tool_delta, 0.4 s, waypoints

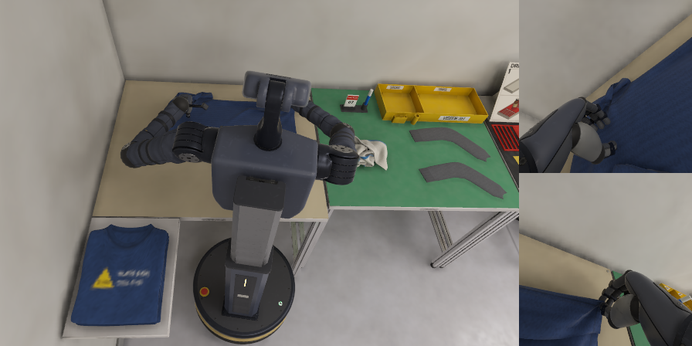R 281 1293 1309, 8 98 19, 39 -21 90, 0, tips 13 45 121, 21 57 124, 4 55 123, -12 53 121, -28 55 109. L -224 1300 1225, -1 99 16, 4 16 -99, 31, tips 15 -24 124, 21 -70 126, 4 -69 126, -13 -70 121, -28 -72 110. Base. Camera 1338, 7 82 56, 100 -9 0

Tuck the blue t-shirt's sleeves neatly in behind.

R500500500t503506498i499493497m500500500r500500500l500500500 L487449443485500500500t500500500i500499500m500500500r500500500l500500500 B500500500
